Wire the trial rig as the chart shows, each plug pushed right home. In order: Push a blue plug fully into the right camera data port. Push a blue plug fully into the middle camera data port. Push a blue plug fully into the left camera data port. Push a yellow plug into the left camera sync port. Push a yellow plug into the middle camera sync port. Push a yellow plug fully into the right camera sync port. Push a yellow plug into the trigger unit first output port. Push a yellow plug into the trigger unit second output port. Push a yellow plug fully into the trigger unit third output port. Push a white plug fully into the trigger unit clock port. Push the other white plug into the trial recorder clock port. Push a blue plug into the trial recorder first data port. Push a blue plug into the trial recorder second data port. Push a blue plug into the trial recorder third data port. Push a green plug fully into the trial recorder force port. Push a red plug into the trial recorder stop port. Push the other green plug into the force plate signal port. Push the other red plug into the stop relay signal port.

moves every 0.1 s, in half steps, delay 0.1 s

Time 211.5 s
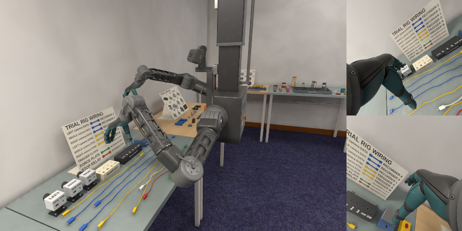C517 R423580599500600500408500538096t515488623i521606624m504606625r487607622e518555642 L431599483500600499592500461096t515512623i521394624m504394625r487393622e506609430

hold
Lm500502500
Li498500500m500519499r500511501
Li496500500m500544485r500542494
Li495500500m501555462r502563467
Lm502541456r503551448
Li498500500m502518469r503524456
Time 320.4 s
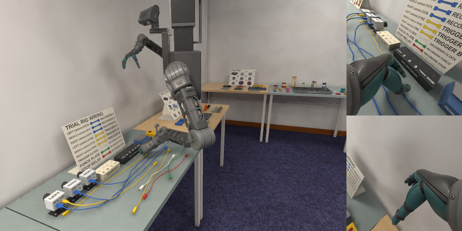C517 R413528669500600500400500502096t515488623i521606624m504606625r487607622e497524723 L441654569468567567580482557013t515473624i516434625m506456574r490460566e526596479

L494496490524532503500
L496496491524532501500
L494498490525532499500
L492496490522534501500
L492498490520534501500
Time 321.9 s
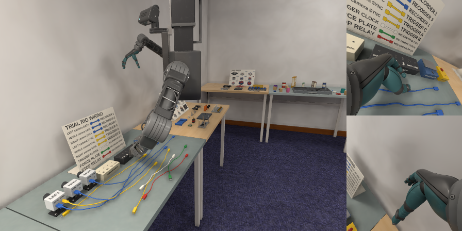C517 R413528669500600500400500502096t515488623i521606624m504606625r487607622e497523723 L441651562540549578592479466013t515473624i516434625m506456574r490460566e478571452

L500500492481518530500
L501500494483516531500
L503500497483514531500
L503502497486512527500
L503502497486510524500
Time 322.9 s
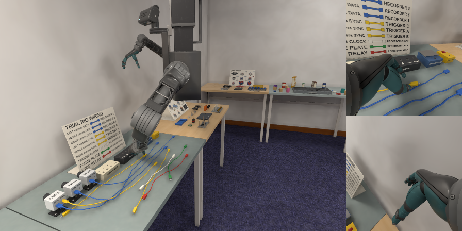C517 R413528669500600500400500502096t515488623i521606624m504606625r487607622e497524723 L440653559529577557587503451013t515473624i516434625m506456574r490460566e468563451

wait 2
L504502509500496500500t500499500
L510506519502492500500t500494499i500505499m500500499r500500499
L516512530502488500500t500499500i499500500m500500501r500500501
L517516533500486500500t500495499i500505499m500500499r500500499
L512522527500488500500t500502501i500498501m500500501r500500501e496528520
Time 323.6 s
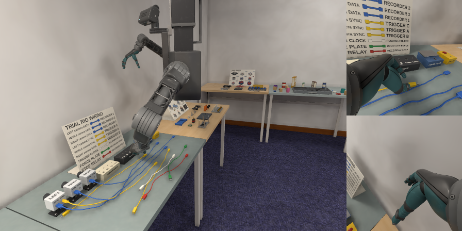C517 R413528669500600500400500502096t515488623i521606624m504606625r487607622e497524723 L442655562526576559589503455008t515470624i515436625m506456574r490460566e468566452

L508526518500492500500
L506526512
L503518507t500501500
L495512505
L488504506
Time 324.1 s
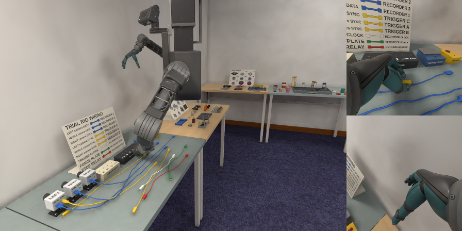C517 R413528669500600500400500502096t515488623i521606624m504606625r487607622e497524723 L444660567523576560592504461011t515471625i516434626m507457574r490460566e468572456

L486502509
L488502509
L492508506
L498512502
L500510500
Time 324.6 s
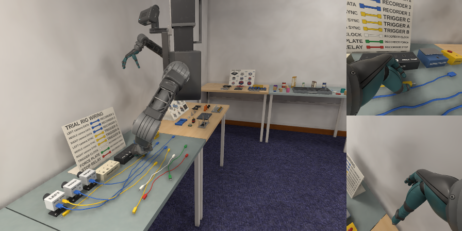C517 R413528669500600500400500502096t515488623i521606624m504606625r487607622e497524723 L441661569523577560592504460011t515472625i516434626m507457574r490460567e466573458

Lt499500500
hold
Lt497501500
hold
Lt496501500
hold
Lt497496500i500507500
L502506502t498495500
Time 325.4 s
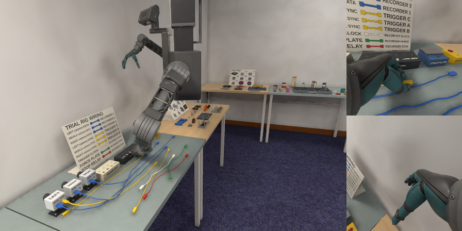C517 R413528669500600500400500502096t515488623i521606624m504606625r487607622e497524723 L441662569523576560592503460011t517472624i515434626m507457574r490460567e466573459

Li500507500
Lt498499500i501507500
Li501507500
Li501508499
hold
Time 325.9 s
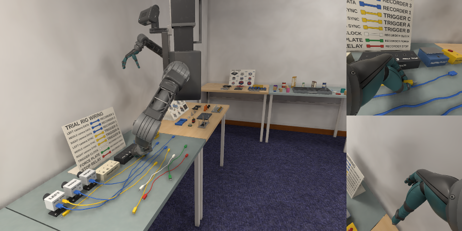C517 R413528669500600500400500502096t515488623i521606624m504606625r487607622e497524723 L441662569523576560592503460005t518471625i516445626m506457574r490460567e467573458

Lt498490498i502509497m500500499r500500499
Lt499483495i503515494m500500497r500500497
Lt500477493i504520491
Lt499478493m500500497r500500497
Lm500500497r500500497
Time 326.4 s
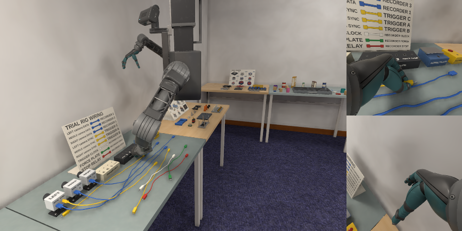C517 R413528669500600500400500502096t515488623i521606624m504606625r487607622e497524723 L441662569524577560592503460002t518470625i517449625m507456572r490460564e467573459

Lm500500497r500500497
Lm500500497r500500497
hold
L501500506m500500497r500499497
L506484512
L514468522m500500497r500499498
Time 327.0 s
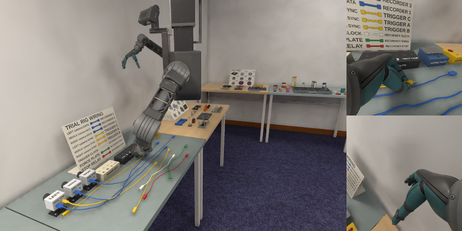C517 R413528669500600500400500502096t515488623i521606624m504606625r487607622e497524723 L441662569524577560592503460002t518470625i517449625m507456567r490460559e466573458

L533460536502502500500e476488505
L547464548500506500500m500499498r500499498
L558472558500508500500
L561476563500508500500
L563482566500508500500
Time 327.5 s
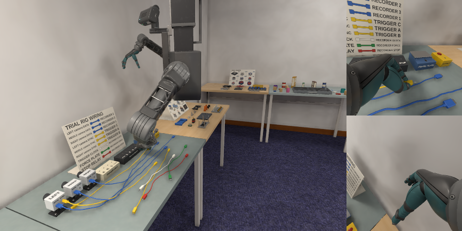C517 R413528669500600500400500502096t515488623i521606624m504606625r487607622e497524723 L450654578525576559591504458003t516470625i517449625m507455564r490458556e461572461

L558484571500508500500e472530549
L555488572500508500500e471532557
L553488576500506500500e476536562
L551492575500506500500e483538566
L548494577500506498500e486540571
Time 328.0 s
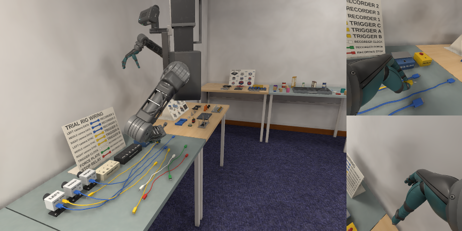C517 R413528669500600500400500502096t515488623i521606624m504606625r487607622e497524723 L464650595528577558588504452003t516470625i517449625m507455564r490458556e455580473

L546496578e487538575
L545496580500504500500
L547494581500504500500
L546496578500506500500e503532579
L543496573e503526577
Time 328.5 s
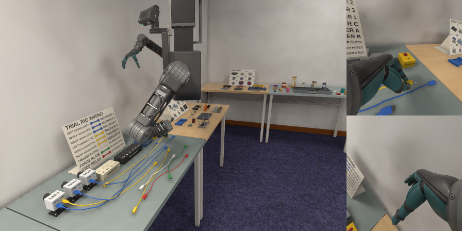C517 R413528669500600500400500502096t515488623i521606624m504606625r487607622e497524723 L476649615531576557586504448003t516470625i517449625m507455564r490458556e453590492

L538496568500504500500e504522573
L532496557
L524498540500502500500
L512498521
hold
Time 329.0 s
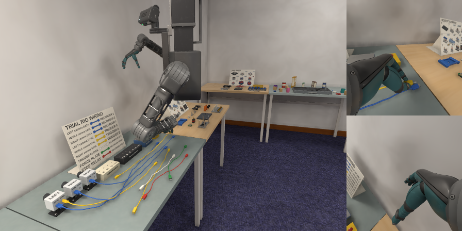C517 R413528669500600500400500502096t515488623i521606624m504606625r487607622e497524723 L486648631533576556584504446003t516470625i517449625m507455564r490458556e454596508

L500500500
hold
hold
Le510506494
Le535518481
L500502498e556530472
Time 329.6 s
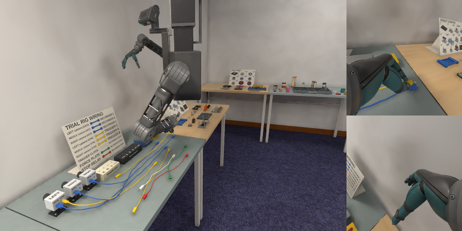C517 R413528669500600500400500502096t515488623i521606624m504606625r487607622e497524723 L486648632533576556584504446003t516470625i517449625m507455564r490458556e455596509

Le568532470
L500502498e570530473
L500500500500500500500e573526478
L500502498e572524482
Le573520484
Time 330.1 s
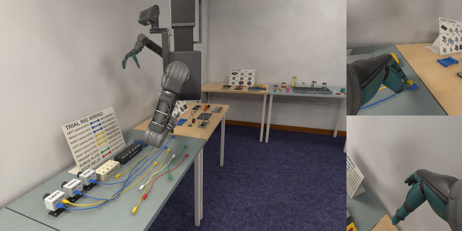C517 R413528669500600500400500502096t515488623i521606624m504606625r487607622e497524723 L486648632533576556584504446003t516470625i517449625m507455564r490458556e471603503

L500502498500500500500e564516488
Le540508495
hold
hold
hold
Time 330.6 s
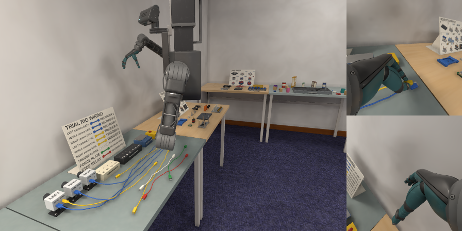C517 R413528669500600500400500502096t515488623i521606624m504606625r487607622e497524723 L486648632533576556584504446003t516470625i517449625m507455564r490458556e483606500

hold
L491498486500498502500
L478496468499494504500
L464496449499490506500
L455494436499486506500
L446492424498482508500e509478432
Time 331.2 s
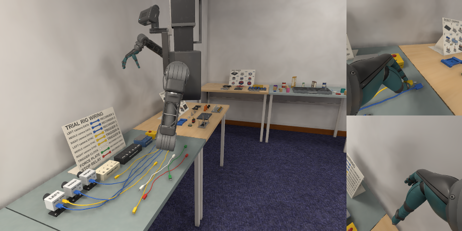C517 R413528669500600500400500502096t515488623i521606624m504606625r487607622e497524723 L482647627529577557586505449003t516470625i517449625m507455564r490458556e484605495

L440490412496480509500
L439490406495478511500
L442490405497478512500
L446492404497476512500e529462429
L449490400497474512500e530460433
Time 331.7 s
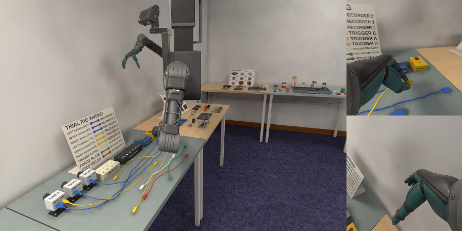C517 R413528669500600500400500502096t515488623i521606624m504606625r487607622e497524723 L467645605513580558593511464003t516470625i517449625m507455564r490458556e489598477

L451490399497472514500e533458438
L455490400497470514500e536456442
L458490398496470516500e532454448
L460490398496470516500e530454451
L460490398494470515500e524454456
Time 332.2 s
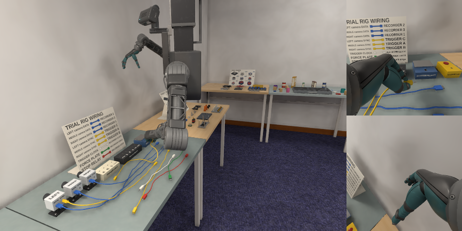C517 R413528669500600500400500502096t515488623i521606624m504606625r487607622e497524723 L454642579490582557597521487003t516470625i517449625m507455563r490458556e497587461

L460490398494468515500e519454461
L460490398496468516500
L460492398496468516500
L460494398496466518500
L459496400496464518500
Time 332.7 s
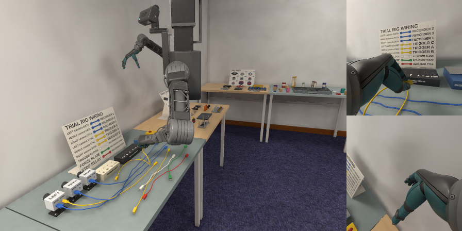C517 R413528669500600500400500502096t515488623i521606624m504606625r487607622e497523723 L443640553465581548593533512003t516470625i517449625m507455563r490458556e501575451

L462500407494464517500
L463504412494464517500e501494496
L466508425496464518500
L468512431496464518500
L468516433494464515500
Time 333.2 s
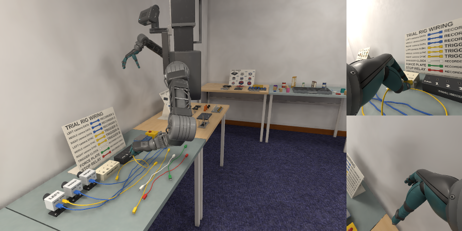C517 R413528669500600500400500502096t515488623i521606624m504606625r487607622e497524723 L432640529441575530580547538003t516470625i517449625m507455563r490458556e503571449

L464516426494464515500
L457512416494468515500
L453508407497470514500
L450504403497472512500
L448502402497474512500e484496496
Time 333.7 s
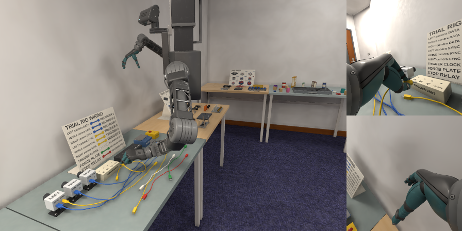C517 R413528669500600500400500502096t515488623i521606624m504606625r487607622e497523723 L421643509426567508559558556003t516470625i517449625m507455563r490458556e504575451

L448502402495474511500e482498498
L448502402495474511500
L448506402495476511500
L450510403498478510500
L448514406498480510500
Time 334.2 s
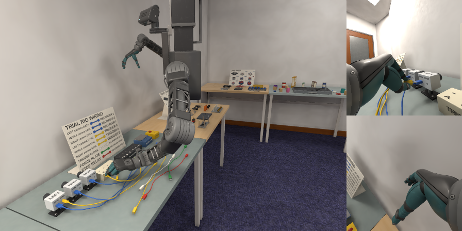C517 R413528669500600500400500502096t515488623i521606624m504606625r487607622e497524723 L408644483420559489539565565003t516470625i517449625m507455563r490458556e500575451

L445518416498484508500
L442522448499488504500
L442520483500492502500
L452514505e472526524
L467510511
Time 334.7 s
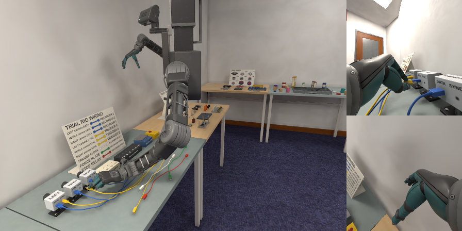C517 R413528669500600500400500502096t515488623i521606624m504606625r487607622e497524723 L394648466419554479527568568003t516470625i517449625m507455563r490458556e495581456

L482504506
hold
hold
hold
hold
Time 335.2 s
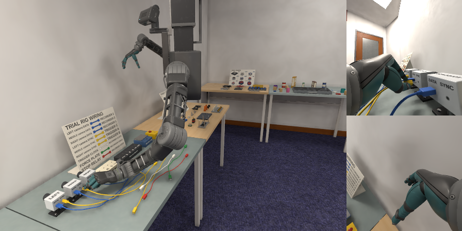C517 R413528669500600500400500502096t515488623i521606624m504606625r487607622e497524723 L389650468419554478527568568003t516470625i517449625m507455563r490458556e492583458

hold
L500500502499502496500
L497498505497502493500
L492498506
L488500508
L486500507
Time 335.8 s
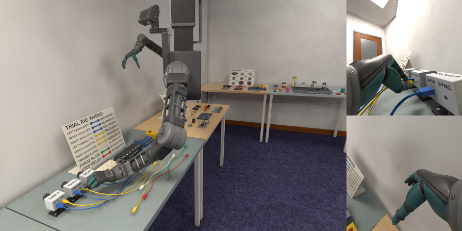C517 R413528669500600500400500502096t515488623i521606624m504606625r487607622e497524723 L388650469420556478530568567003t516470625i517449625m507455563r490458556e492583457

L488500506
L491500504
L491500504500502500500
hold
Lt504479493m500500499r500499500
